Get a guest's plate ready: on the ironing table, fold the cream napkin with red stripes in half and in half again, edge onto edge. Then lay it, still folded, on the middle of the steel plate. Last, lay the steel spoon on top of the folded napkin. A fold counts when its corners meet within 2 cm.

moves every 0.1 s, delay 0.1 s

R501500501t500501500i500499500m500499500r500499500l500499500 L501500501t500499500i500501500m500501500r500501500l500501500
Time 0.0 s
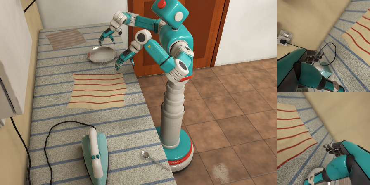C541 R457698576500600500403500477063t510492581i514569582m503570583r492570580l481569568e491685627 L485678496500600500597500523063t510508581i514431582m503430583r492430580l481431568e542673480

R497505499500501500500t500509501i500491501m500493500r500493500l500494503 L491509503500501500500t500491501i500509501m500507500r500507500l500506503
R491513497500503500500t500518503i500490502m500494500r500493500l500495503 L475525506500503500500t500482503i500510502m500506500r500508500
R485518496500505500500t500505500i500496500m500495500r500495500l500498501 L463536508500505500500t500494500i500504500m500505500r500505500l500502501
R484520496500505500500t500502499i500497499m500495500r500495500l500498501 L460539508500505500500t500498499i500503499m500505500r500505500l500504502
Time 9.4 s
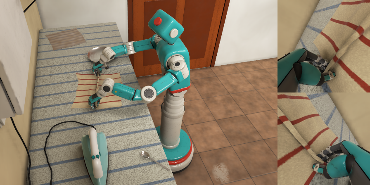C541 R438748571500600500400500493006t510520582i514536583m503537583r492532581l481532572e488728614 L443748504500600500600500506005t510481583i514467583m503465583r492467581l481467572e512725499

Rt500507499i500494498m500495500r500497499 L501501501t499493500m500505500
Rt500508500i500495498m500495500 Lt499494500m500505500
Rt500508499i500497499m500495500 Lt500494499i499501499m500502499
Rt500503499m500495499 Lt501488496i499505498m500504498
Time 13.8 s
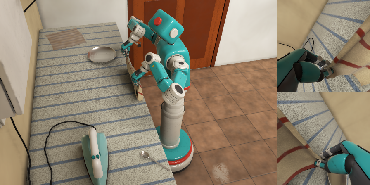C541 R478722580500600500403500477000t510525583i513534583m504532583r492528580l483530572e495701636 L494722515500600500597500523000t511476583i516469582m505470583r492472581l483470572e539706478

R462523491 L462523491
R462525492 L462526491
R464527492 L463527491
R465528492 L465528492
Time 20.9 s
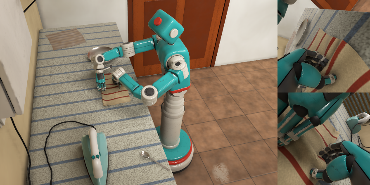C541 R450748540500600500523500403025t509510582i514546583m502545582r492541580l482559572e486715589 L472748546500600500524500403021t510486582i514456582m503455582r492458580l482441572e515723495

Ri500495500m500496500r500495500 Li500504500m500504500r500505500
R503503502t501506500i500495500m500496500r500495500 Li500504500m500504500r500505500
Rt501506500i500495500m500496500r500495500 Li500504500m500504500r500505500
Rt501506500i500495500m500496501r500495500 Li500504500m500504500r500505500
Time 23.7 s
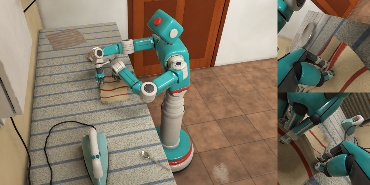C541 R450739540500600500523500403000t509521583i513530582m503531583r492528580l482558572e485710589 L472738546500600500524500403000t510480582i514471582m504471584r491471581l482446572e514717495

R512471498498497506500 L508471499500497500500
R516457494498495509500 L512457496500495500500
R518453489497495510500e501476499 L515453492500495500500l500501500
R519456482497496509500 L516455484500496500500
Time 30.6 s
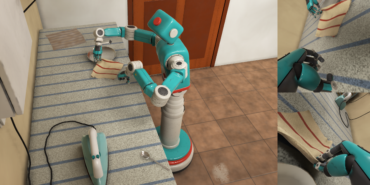C541 R440738600500600500486500401000t509521583i513530582m503531583r492528580l482558572e491710632 L483733529500600500586500450016t510488572i511452573m504471549r493473544l486474539e534712479

R498499537500512500500 L516498453499480500500t500499500i500502499m500500501r500500499l501500500
R499499538500511500500 L515498453499480500500i500498501m500500501
R499500538500510500500 L515499453500480500500t500502501r500500501
R499500538501509500500 L516499453500480500500i500498501
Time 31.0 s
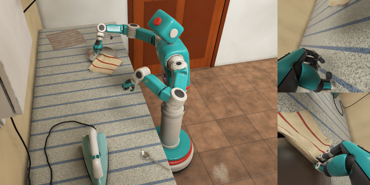C541 R439738615500600499470499405000t509521583i513530582m503531583r492528580l482558572e494709636 L488732509500600500597500476014t510486572i511453573m504472549r493474543l486474539e551710475

R499501536501508502500 L516499453500480500500
R500503534501507504500 L516500453500480500500
R500506532501507505500 L516500453499481500500
R499507529502510504500 L516500451499481500500
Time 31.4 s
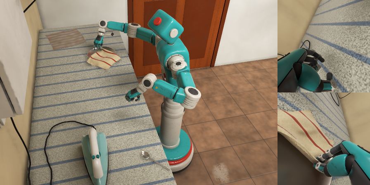C541 R438739630497600500459499409000t509521583i513530582m503531583r492528580l482558572e495709637 L495732490500600500600500504015t510486572i511452573m504471549r493474544l486474539e565707476

R499507524501512504500 L516501450500481500500
R499506520501512503500 L517502449500482500500
R500504515501509502500 L517504449500482500500e508500502
R500502507500505501500 L517505450499483500500e505503501
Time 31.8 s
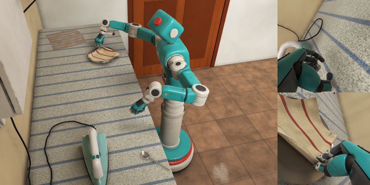C541 R437742640493600503445498416000t509521583i513530582m503531583r492528580l482558572e496710639 L501733469500600500595500530015t510486572i511452573m504471549r493474544l486474539e572705478

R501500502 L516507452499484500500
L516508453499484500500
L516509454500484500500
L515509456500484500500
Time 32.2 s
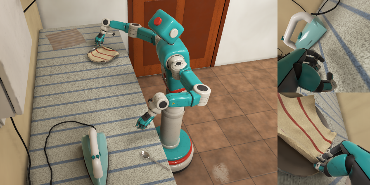C541 R436743641492600503443498418000t509521583i513530582m503531583r492528580l482558572e496710638 L507736448500600500586500552015t510486572i511452573m504471549r493474544l486474539e572706478

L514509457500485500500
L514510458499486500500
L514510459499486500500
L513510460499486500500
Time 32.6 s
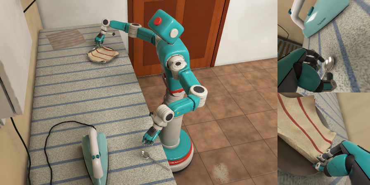C541 R436742641492600503443498418000t509521583i513530582m503531583r492528580l482558572e496710638 L513740430500600500573500569015t510486572i511452573m504471549r493474544l486474539e567708476

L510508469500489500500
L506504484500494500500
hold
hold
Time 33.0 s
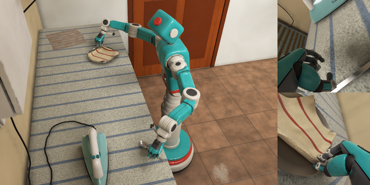C541 R436742641492600503443498418000t509521583i513530582m503531583r492528580l482558572e496710639 L516743419500600500563500578015t510486572i511452573m504471549r493474544l486474539e561709475

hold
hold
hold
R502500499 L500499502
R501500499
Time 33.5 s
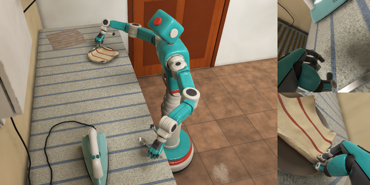C541 R436742641492600503443498418000t509521583i513530582m503531583r492528580l482558572e496710639 L516743420500600500563500577015t510486572i511452573m504471549r493474544l486474539e561709475

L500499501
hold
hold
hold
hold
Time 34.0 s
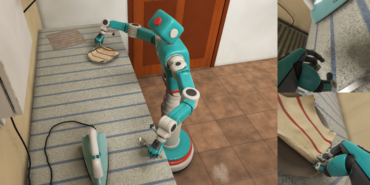C541 R436743641492600503443498418000t509521583i513530582m503531583r492528580l482558572e495710638 L516743420500600500563500577015t510486572i511452573m504471549r493474544l486474539e560709475

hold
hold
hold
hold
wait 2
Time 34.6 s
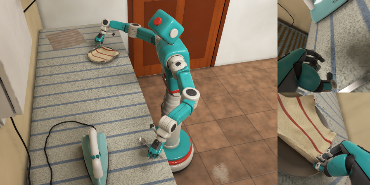C541 R436743641492600503443498418000t509521583i513530582m503531583r492528580l482558572e495710638 L516743420500600500563500577015t510486572i511452573m504471549r493474544l486474539e560709475

L498500514500503500500
R503500500t503518494 L496501528500506500500
R503501500t502517494i499494497m500496498 L495502535500508500500
Rl500501500 L495503534500508500500
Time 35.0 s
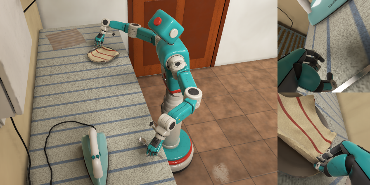C541 R436743641492600503443498418000t509521583i513530582m503531583r492528580l482558572e496710638 L514743427500600499567500574015t510486572i511452573m504471549r493474544l486474539e567707477

L495508529501506500500
R502501499i497496498 L496512522
Rt503516495 L498515513
R502501500 L500514505
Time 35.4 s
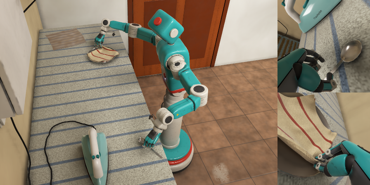C541 R436743641492600503443498418000t508521583i514529581m503532583r492528581l482559572e496711638 L512747437500600500572500569015t510486572i511452573m504471549r493474544l486474539e571706478

L501512501
L501509500
R502500500
L501502501
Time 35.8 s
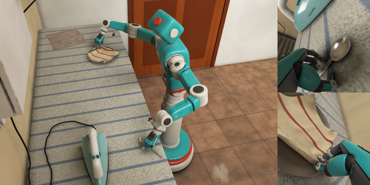C541 R436743641492600503443498418000t507521583i512530582m503532583r492528581l482559572e495711638 L512751438500600500572500569015t510486572i511452572m504471549r493474544l486474539e571706477

R502500499
hold
R502500499 Lt501500500
Lt501494500i500504501
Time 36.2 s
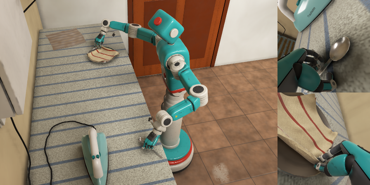C541 R436744641492600503443498418000t507521583i512530582m503532583r492528581l482559572e495711638 L512751438500600500572500569015t510486572i511452572m504471549r493474544l486474539e571706477

Rt503510497i502498499m500500499r499505501l500498500
Rt503500499i502508502m500510500r498515502l500494501 Lt501495500
Rt502493499i502515501m500516500r500517500l500494500 Li500504501
Rt502491499i500517500m500515499r500515499l500494500 Li500504501
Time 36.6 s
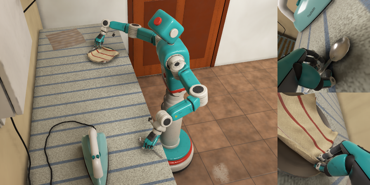C541 R436744641492600503443498418002t509522582i513532583m503536583r491536582l481555573e496711638 L512751438500600500572500569008t511481572i511455572m504471549r493474544l486474539e571706477

Ri500515499r501508499 Lt500499500
Rt500497500i500508499r501504499 Lt500504500i501504500
Ri500503500m500501500 Li500504500
Li500504501
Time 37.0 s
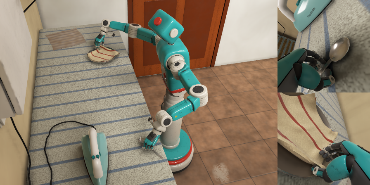C541 R436744641492600503443498418025t510513582i514549582m503549582r492548580l482550572e496711638 L512751438500600500572500569006t511481572i512459572m504472549r493474544l486474539e571706477

Rr500501500 Li500504501
Li500504501
Li500504501
Li501504501
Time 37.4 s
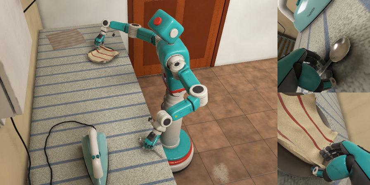C541 R436744641492600503443498418025t510514582i514549582m503549582r492548580l482550572e496711638 L512751438500600500572500569006t511483571i512463572m504472549r493474544l486474539e571706477

hold
Lt500496500i500501500
Lt500492499i500503498m500500498r500500498l500500499
R502499499t500498500i500502500m500501500r500502500l500501500 L502500500t501491498i501504497l500500498
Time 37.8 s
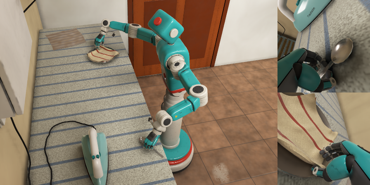C541 R436744641492600503443498418025t510514582i514549582m503549582r492549580l482550572e496711638 L512751438500600500572500569003t511482571i513466572m504471549r493474544l486474539e571706477

R502494499 L501497500t501493498
R502489499 L501493500i501505498m500500498r500500498
R502485500 L501488500i499505498l501500498
R502482500 L501484500t501495499i498506498m500500498r500500498
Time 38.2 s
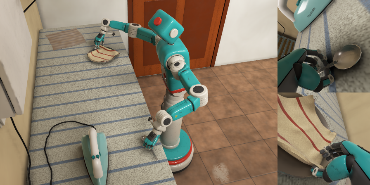C541 R436741641492600503443498418028t510512582i514550582m503550582r492550580l482551572e495709638 L512750438500600500572500569000t511478571i516467572m504471547r493474541l486474537e571706478

R503479499 L501481501i498506497m500500498r500500498
R503477499 L501477501t502494498i498507495l500500498
R502478500 L501473501
R502481499 L501472500m500500498r500500498
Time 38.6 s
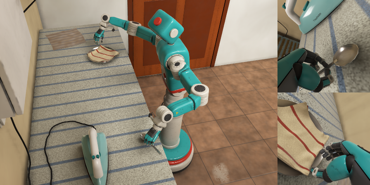C541 R436732641492600503443498418028t510512582i514551582m503550582r492550580l482551572e493704635 L512741438500600500572500569000t511479572i513467573m504471544r494474539l486474535e572705478

R503488499 L501482500
hold
hold
hold
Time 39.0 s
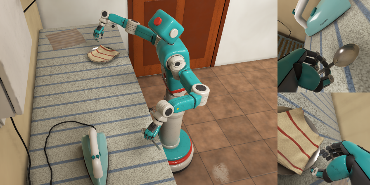C541 R436728641492600503443498418028t510512582i514551582m503550582r492550580l482551572e492701633 L512735438500600500572500569000t511479572i514468572m504471543r494474538l486474534e571705478

hold
R500500497500507500500 L493496520499503500500i500506496m500499499r500499500l500499500e500503499
R499500493499515499500e518511526 L485493539499505500500e501503500
R500500491498519499500 L480491551500507500500
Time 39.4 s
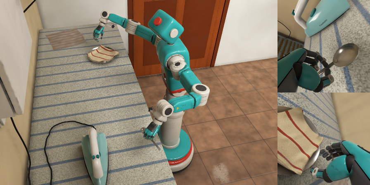C541 R435728640492600504438498422028t510512582i514551582m503550582r492550580l482551572e496704639 L510735443500600500574500567000t511479572i514468572m504471542r494473538l486474534e572706478

R499501489498521498500 L478491556500508500500
R497501488498522498500 L477494559500508500500
R496500488498523499500 L476495560501508500500
R496500488498523499500 L475496561501508500500
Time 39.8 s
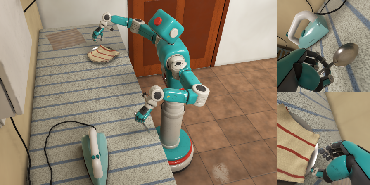C541 R434729636496600503417498444028t510512582i514551582m503550582r492550580l482551572e501705644 L501732466500600499581500559000t511479572i514468572m504470542r494473538l486473534e567706477

R495501488498523498500 L476496561500508500500
R494501489498523498500 L476497560500508501500
R494501489498523499500 L476498560501509501500t503493498r500499499l500499499
R494501489498521499500 L476499560501508500500e442506508
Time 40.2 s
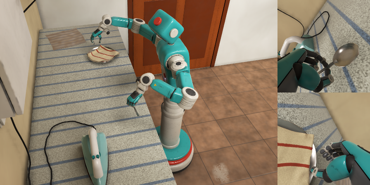C541 R432729631499600501403499474028t510512582i514551582m503550582r492550580l482551572e500705643 L490731491500600499587500549000t511479572i514468572m504470542r494473538l486473534e549710475

R493502490499517499500 L476500560500507500500e440503515
R492502490500514500500 L477501559500506500500
R492502490500513500500 L478503557501505500500
R492502490500512500500 L479503555501505500500
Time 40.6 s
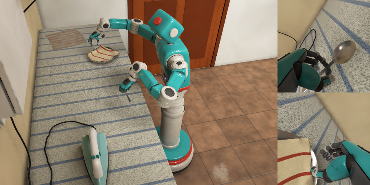C541 R428730627500600500400500497028t510512582i514551582m503550582r492550580l482551572e497704640 L480731515500600499591500541000t512479573i514468572m504470542r494472537l486472533e526711484

R491502490500511500500 L479504554500505500500e456494536
R491503490500510500500e488497483 L480505553500505500500e463493536
R491503490500510500500 L480506551500505501500e468496540
R491502490500511501500 L481507550501505501500e473500541
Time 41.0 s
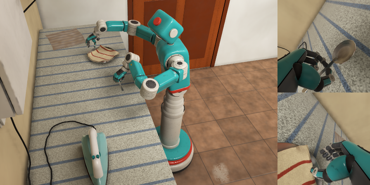C541 R423732623500600500401500513028t510512582i514551582m503550582r492550580l482551572e493703634 L471733538501600499594500535000t513479573i514468572m504470542r494472537l486472533e510710499

R492504490500512501500 L482509548501505500500
R493505491500514500500 L483513544501506500500
R493506492500517500500 L485518539500507500500
R496506494500515500500 L489523529500506501500
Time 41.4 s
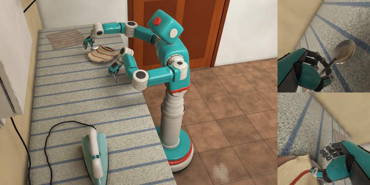C541 R419734620500600500405500532028t510512582i514551582m503550582r492550580l482551572e488703626 L463738557501600500596500527000t513479573i514468572m504470542r494472537l486472533e502711516

R500505497500509500500 L495527514501504501500
R502504499 L500526503
R503502498 L502521499t501492496
R503501499 L502514499500500500500t500496498i500503498
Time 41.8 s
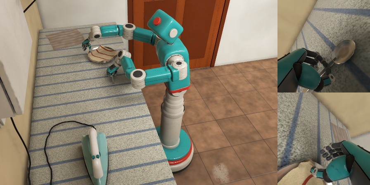C541 R417736619500600500409500542028t510512582i514551582m503550582r492550580l482551572e487704623 L461748563500600500597500522000t513479573i514468572m504470542r494472537l486472533e502717518

Lt500500501i500501500
Lt500502500i500498500
R504499499 Lt500505500i500496500
Lt500510499i500487499m500500502r500500501l500500501
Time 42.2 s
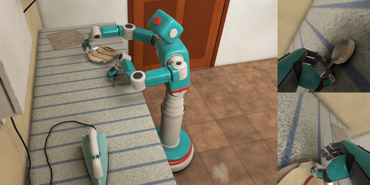C541 R417736619500600500409500542028t510512582i514551582m503550582r492550580l482551572e487704624 L461751563500600500597500523002t512480573i514466573m504470542r494472537l486472533e502718519

Lt499509500i499487500m500500504r500502502l500501503
Lt499502500i498491500r500501504
Lt499497500i498498500m500500504r500501502l500501504
R503500499 L501496499m500500503r500500502
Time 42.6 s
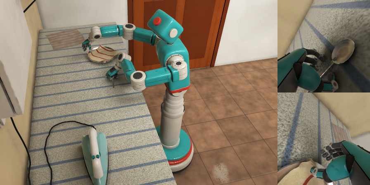C541 R417736619500600500409500542028t510512582i514551582m503550582r492550580l482551572e487704624 L461751563500600500597500523016t511488572i512453573m504471545r494473540l486473536e502718518

R503502499 L501489499m500501503r500500503l500501503
R503503499 L502483499r500501502l500500501
R503503499 L502480499r500500502l501500501
R503503499 L503479495
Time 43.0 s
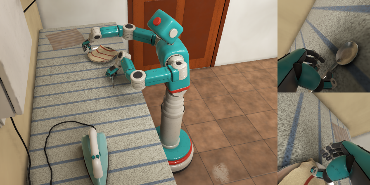C541 R417738619500600500409500542028t510512582i514551582m503550582r492550580l482551572e487705624 L461746563500600500597500523012t511484572i511454573m504471549r494474542l486474539e502715518

R503503499 L504479489e501487492
R503503499 L505480482
R503502499 L507481475
R504502499 L509481468
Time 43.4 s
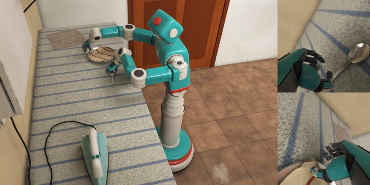C541 R417739619500600500409500542028t510512582i514551582m503550582r492550580l482551572e487706624 L462738558500600500597500523012t511484572i511454573m504472549r494474543l486474539e503711512

R504502499 L511480462
R503503500 L514480458
R503503500 L519479456
R503503499 L523480454
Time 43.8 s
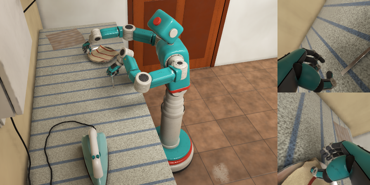C541 R417741619500600500409500542028t510512582i514551582m503550582r492550580l482551572e487706624 L466730542500600500597500523012t511484572i511454573m504472549r494474543l486474539e511708498

R503502499 L526482453e533493464
R503502499 L526487451
R503502500 L522492450
R503502500 L516496460
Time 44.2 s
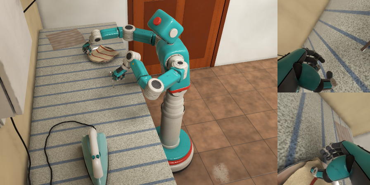C541 R417742619500600500409500542028t510512582i514551582m503550582r492550580l482551572e487707624 L476724522500600500597500522012t511484572i511454573m504472549r494474543l486474539e526707484

L508498479
hold
hold
hold
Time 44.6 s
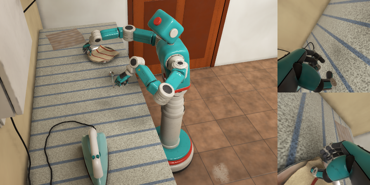C541 R417742619500600500409500542028t510512582i514551582m503550582r492550580l482551572e487707624 L479723514500600500597500522012t511484572i511454573m504472549r494474543l486474539e531707481

hold
hold
R503499500
L502499499
R503499500
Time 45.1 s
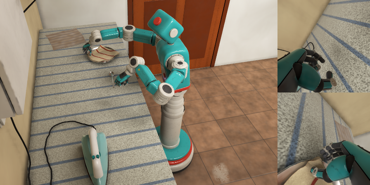C541 R418742619500600500409500542028t510512582i514551582m503550582r492550580l482551572e487707624 L479723514500600500597500523012t511484572i511454573m504472549r494474543l486474539e531707481

hold
R503499500
hold
Rt500505500i500496500m500496500r500495500l500497500
hold
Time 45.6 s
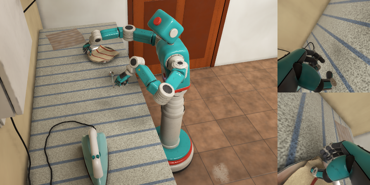C541 R418742619500600500409500542027t510513582i514550582m503549582r492550580l482551572e487707624 L479723514500600500597500523012t511484572i511454573m504472549r494474543l486474539e531707481

Ri500496500m500496500r500495500l500497500
Rt500504500i500496500m500496500r500495500l500496500
Rt500504500i500496500m500496500r500495500l500496500
Ri500496500m500496500r500495500l500496500
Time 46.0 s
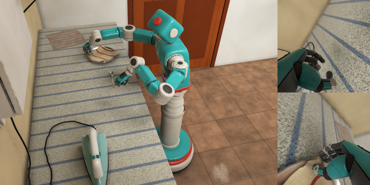C541 R418742619500600500409500542016t510518582i514544582m503544582r492543580l481546573e487707624 L479723514500600500597500523012t511484572i511454573m504472549r494474543l486474539e531707481

Rt500503500i500496500m500496500r500495500l500494500
Rt500504500i500496500m500496500r500495500l500494500
Ri500496500m500496500r500495500l500494500
Rt500504500i500496500m500495500r500495500l501493499
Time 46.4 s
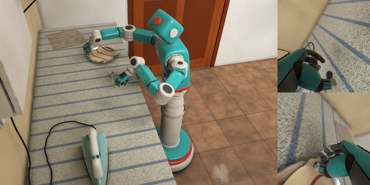C541 R418742619500600500409500542007t510522582i514540582m503539583r492537580l481539573e487707624 L479723514500600500597500523012t511484572i511454573m504472549r494474543l486474539e531707481

Rt500504500i500496500m500495500r500495500l501493500
Rt500504500i500496500m500495500r500495500l500494500
Rt500505500i500496500m500495500r500495500l501495500
Rt500505500i500495500m500495500r500496500
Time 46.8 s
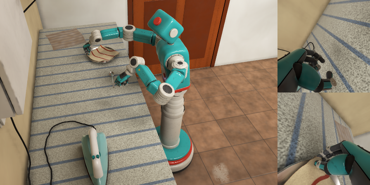C541 R418742619500600500409500542000t510525583i514536583m503534583r492531581l482532573e487707624 L479723514500600500597500523012t511484572i511454573m504472549r494474543l486474539e531707481

Rt500507499i500495499m500494499
Rt500508499i500493498
Rt500507498i500496499m500497498
Rt501513496i499493498m501496498
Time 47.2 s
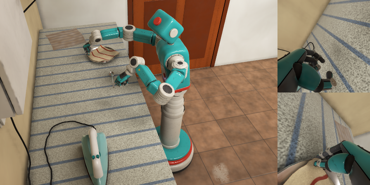C541 R418742619500600500409500542000t510524584i514534583m502532584r492528581l483530572e487707624 L479723514500600500597500523012t511484572i511454573m504472549r494474543l486474539e531707481

Rt502520493i499490496m501493497
Rt502522492i499489495m501492496
hold
R501498504t502521492i497489495
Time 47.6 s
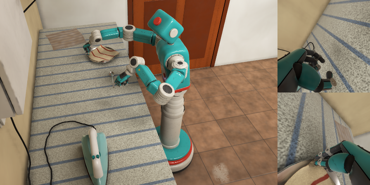C541 R418742619500600500409500542000t509526583i512533583m504532584r492528581l483530572e487707624 L479723514500600500597500523012t511484572i511454573m504472549r494474543l486474539e531707481

R500498507
R500499509
R500500508t501521492m498492496
R501500505t500514495i499495498m498496497r499505501l499503501
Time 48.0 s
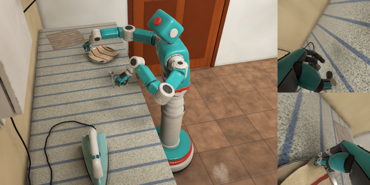C541 R417742622500600500409500542000t511526583i515533583m505532585r492528581l483530572e487707623 L479723514500600500597500523012t511484572i511454573m504472549r494474543l486474539e531707481

R502500502t499500498i499506500m497506498r499511501l497512501
Rt499490499i499514500m499513499r500515500l499516500
Rt500487498i499515499m499514498r500513500l499515499
Rt500488499m499511499r501508499l501510499
